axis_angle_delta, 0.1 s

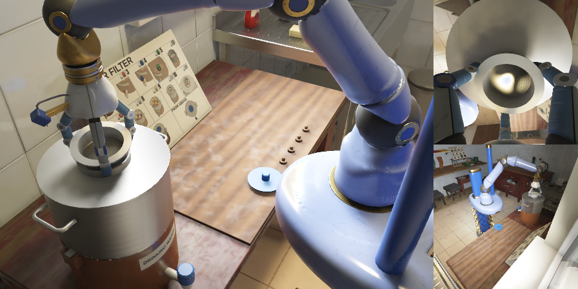R 411 386 328, -3 0 -100, 87 -50 -3, 90, tips 0 -55 146, 46 26 146, -45 24 146. Base. Camera -148 672 805, 54 -57 -62, -73 -68 -1

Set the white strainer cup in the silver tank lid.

position: 0.0 -0.1 -0.2; rotation: -0.53 0.85 0.02 0.4; gripper: 9.3; thumb: 0.0 -0.2 0.0; index: 0.1 0.0 0.0; middle: -0.1 0.0 0.0
base: 0.0 0.0 0.0
